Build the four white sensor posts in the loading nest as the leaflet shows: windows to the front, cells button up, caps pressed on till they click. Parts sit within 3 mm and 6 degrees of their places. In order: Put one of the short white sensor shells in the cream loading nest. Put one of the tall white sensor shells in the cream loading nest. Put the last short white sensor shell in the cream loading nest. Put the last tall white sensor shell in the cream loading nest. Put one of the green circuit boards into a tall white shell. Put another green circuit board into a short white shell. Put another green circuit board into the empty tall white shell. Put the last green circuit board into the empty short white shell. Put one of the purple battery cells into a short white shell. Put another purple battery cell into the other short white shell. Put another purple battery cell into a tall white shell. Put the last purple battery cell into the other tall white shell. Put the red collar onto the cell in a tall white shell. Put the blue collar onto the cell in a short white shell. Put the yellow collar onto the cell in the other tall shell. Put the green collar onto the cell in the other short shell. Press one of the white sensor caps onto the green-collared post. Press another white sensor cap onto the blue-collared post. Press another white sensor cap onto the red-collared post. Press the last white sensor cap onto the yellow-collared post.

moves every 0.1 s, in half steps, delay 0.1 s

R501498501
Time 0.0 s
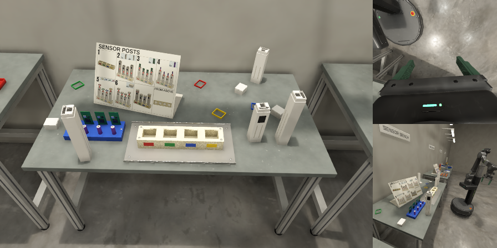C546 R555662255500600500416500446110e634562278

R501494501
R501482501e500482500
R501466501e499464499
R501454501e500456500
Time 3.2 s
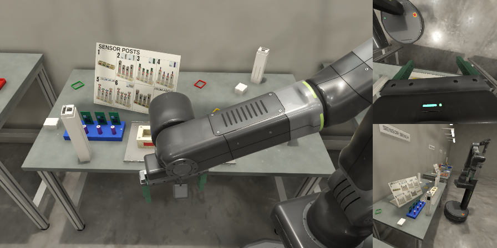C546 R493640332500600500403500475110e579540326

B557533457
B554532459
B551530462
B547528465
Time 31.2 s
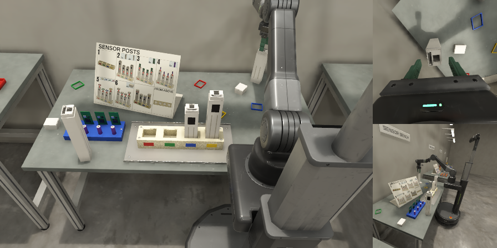C546 R601680562500600499450500414071e579594476

hold
hold
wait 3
R497498497
hold
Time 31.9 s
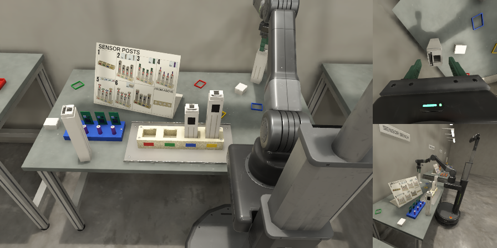C546 R602681562500600500449500414071e579595476

hold
hold
R500514497
R501532496
R501548496
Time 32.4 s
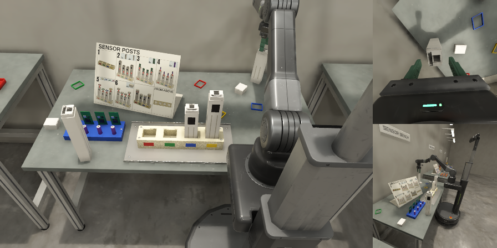C546 R601682562500600500449500414071e579595476

R501554499
R499548499
R499534499500500500463
R499520499
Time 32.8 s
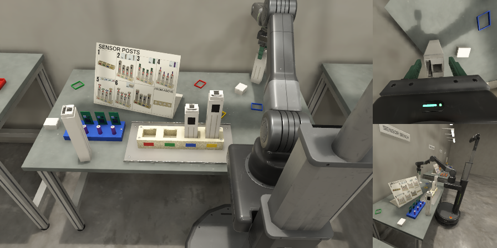C546 R602693562500600499449499414071e580600479

R500514497
R500506497
hold
hold
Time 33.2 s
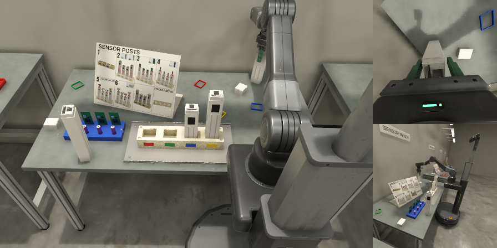C546 R602697562500600499449499414052e580602480

hold
R499498499
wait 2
R496480496503502500500
R490464490501506499500
R476452473501516499500
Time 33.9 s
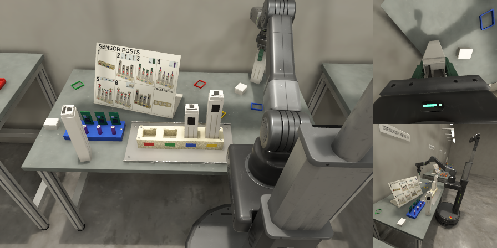C546 R601696562500600500449500414045e579600479

R460452455500526500500
R441452434500538497500
R427454420500548497500
R420450416500554497500
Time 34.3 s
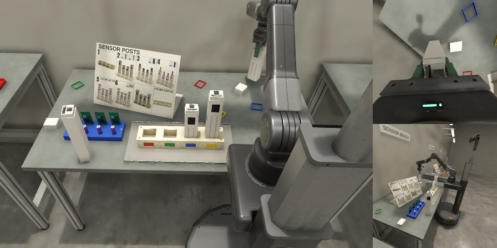C546 R593686553501600500433501426045e574585471

R421444415497556497500
R420444413497556497500
R418448412497556497500
R420448416497556497500
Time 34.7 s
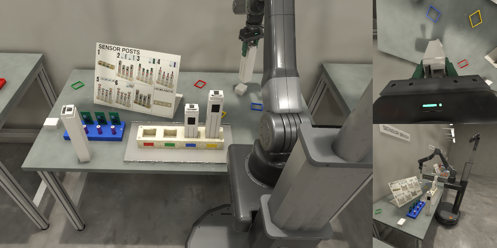C546 R575674534504600499408503460045e565567456

R421448421497556497500
R420448419497556497500
R418450415497556497500
R418450412497556500500
